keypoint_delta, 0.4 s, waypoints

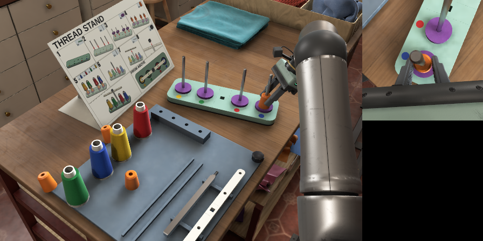R 284 699 859, -52 85 -8, -15 0 99, 33. Base. Camera 762, 1 68 73, 100 -1 0

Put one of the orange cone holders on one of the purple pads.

R500500500503501481497501519 B500500500
